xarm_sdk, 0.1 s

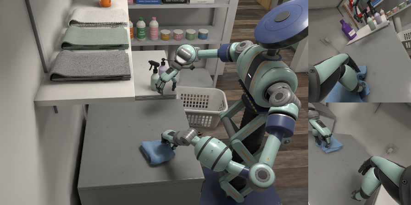R 502 -134 150, 0 0 -100, 92 40 0, 60, tips 15 9 124, 21 85 125, 4 84 125, -13 85 122. L 529 161 27, 7 -12 -99, -55 83 -14, 15, tips 15 -26 124, 15 -69 125, 6 -44 67, -10 -40 60. Camera 721 1072 1036, -9 -78 -62, -99 10 2
right.set_servo_cartesian([502.1, -133.9, 149.5, 180.0, 0.0, 113.7])
right.set_gripper_position(535)
right.move_thumb(15.0, 9.2, 124.4)
right.move_index(21.0, 84.8, 125.4)
right.move_middle(4.3, 84.4, 125.1)
right.move_ring(-12.6, 84.8, 121.6)
left.set_servo_cartesian([528.5, 161.1, 26.5, -172.1, -0.4, -146.5])
left.set_gripper_position(137)
left.move_thumb(15.4, -26.2, 123.7)
left.move_index(15.4, -69.5, 124.6)
left.move_middle(6.3, -43.7, 67.4)
left.move_ring(-9.8, -40.3, 59.6)

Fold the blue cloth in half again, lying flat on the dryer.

right.set_servo_cartesian([502.5, -134.1, 149.4, 179.9, 0.0, 113.6])
right.set_gripper_position(539)
right.move_thumb(15.1, 8.6, 124.4)
right.move_index(20.8, 84.9, 125.3)
right.move_middle(4.4, 85.0, 125.4)
right.move_ring(-12.1, 84.4, 121.5)
left.set_servo_cartesian([528.5, 161.3, 25.5, -172.1, -0.5, -146.5])
left.set_gripper_position(166)
left.move_thumb(14.3, -19.4, 124.2)
left.move_index(17.4, -75.1, 125.6)
left.move_middle(6.3, -43.7, 66.3)
left.move_ring(-9.8, -41.3, 58.7)
